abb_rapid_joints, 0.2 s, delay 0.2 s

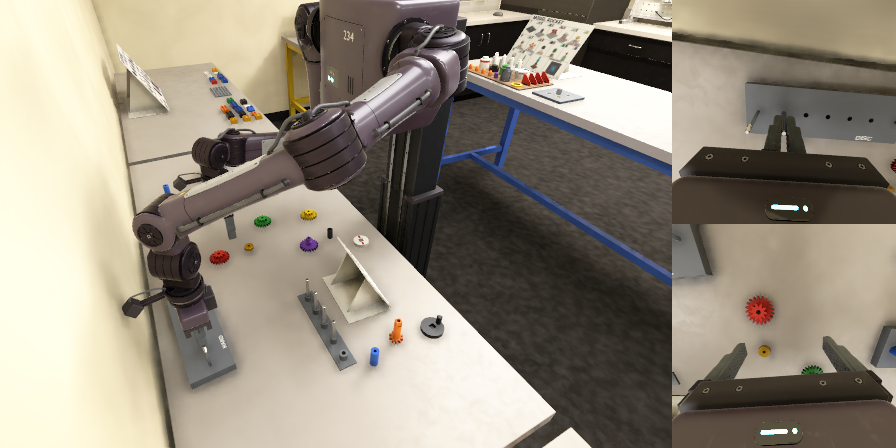R joints -2 -6 -6 105 -26 -104 32, 424 -128 82, 0 0 -100, 0 -100 0, 110. L joints 81 23 -113 59 -63 5 129, 575 197 61, 0 0 -100, 0 -100 0, 7. Torso joints 828. Base. Camera 574 739 699, -40 -69 -60, -87 50 0
T_ROB_R: MoveAbsJ [-2.4,-5.9,-6.2,104.7,-26.3,-104.2,31.6], vmax, fine, tool0;
T_ROB_R: g_MoveTo 110.0;
T_ROB_L: MoveAbsJ [80.7,23.0,-113.0,59.2,-62.5,5.3,129.4], vmax, fine, tool0;
T_ROB_L: g_MoveTo 6.8;
Set_torso [827.8];
Set_base [0.0,0.0,0.0];

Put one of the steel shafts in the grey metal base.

T_ROB_L: MoveAbsJ [80.2,22.8,-113.1,58.7,-62.2,5.5,129.2], vmax, fine, tool0;
T_ROB_L: g_MoveTo 0.0;
